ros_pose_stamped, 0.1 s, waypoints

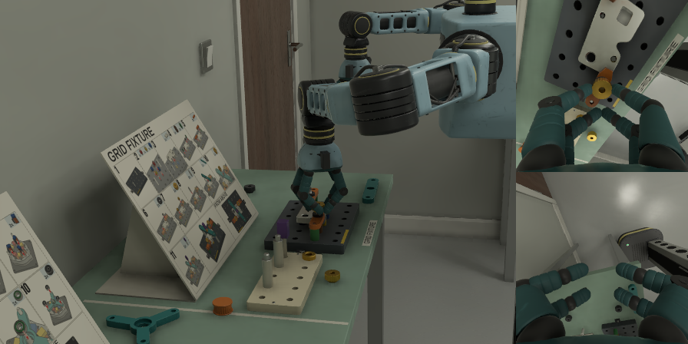R 349 -347 150, 0 0 -100, -97 25 0, 30, tips 19 -23 109, 19 23 109, -19 23 109, -19 -22 109. L 344 220 82, 0 0 -100, -90 -44 0, 22, tips 19 19 131, 19 -19 131, -19 -7 126, -19 7 127. Base. Camera 89 1582 596, 26 -92 -30, -97 -25 -5
right_pose: {position: {x: 0.3494, y: -0.3472, z: 0.1499}, orientation: {x: -0.611, y: 0.792, z: 0.001, w: 0.002}}
right_gripper: {position: 0.0298}
right_thumb: {thumb_x: 0.0186, thumb_y: -0.0227, thumb_z: 0.1090}
right_index: {index_x: 0.0186, index_y: 0.0233, index_z: 0.1090}
right_middle: {middle_x: -0.0186, middle_y: 0.0231, middle_z: 0.1089}
right_ring: {ring_x: -0.0186, ring_y: -0.0224, ring_z: 0.1086}
left_pose: {position: {x: 0.3441, y: 0.2197, z: 0.0819}, orientation: {x: 0.850, y: -0.527, z: 0.000, w: 0.001}}
left_gripper: {position: 0.0217}
left_thumb: {thumb_x: 0.0187, thumb_y: 0.0187, thumb_z: 0.1307}
left_index: {index_x: 0.0186, index_y: -0.0191, index_z: 0.1308}
left_middle: {middle_x: -0.0186, middle_y: -0.0072, middle_z: 0.1265}
left_ring: {ring_x: -0.0186, ring_y: 0.0066, ring_z: 0.1269}
base: {forward: 0.0000, left: 0.0000, turn_left: 0.000}

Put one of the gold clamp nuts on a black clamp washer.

right_pose: {position: {x: 0.3487, y: -0.3465, z: 0.1499}, orientation: {x: -0.615, y: 0.789, z: -0.001, w: 0.000}}
right_thumb: {thumb_x: 0.0186, thumb_y: -0.0226, thumb_z: 0.1089}
right_index: {index_x: 0.0186, index_y: 0.0235, index_z: 0.1090}
right_middle: {middle_x: -0.0186, middle_y: 0.0225, middle_z: 0.1082}
right_ring: {ring_x: -0.0186, ring_y: -0.0225, ring_z: 0.1087}
left_pose: {position: {x: 0.3590, y: 0.2210, z: 0.0815}, orientation: {x: 0.560, y: -0.829, z: -0.001, w: 0.001}}
left_gripper: {position: 0.0076}
left_thumb: {thumb_x: 0.0185, thumb_y: 0.0072, thumb_z: 0.1270}
left_index: {index_x: 0.0186, index_y: -0.0041, index_z: 0.1258}
left_middle: {middle_x: -0.0186, middle_y: -0.0047, middle_z: 0.1253}
left_ring: {ring_x: -0.0186, ring_y: 0.0046, ring_z: 0.1254}
base: {forward: 0.0000, left: -0.0002, turn_left: 0.000}
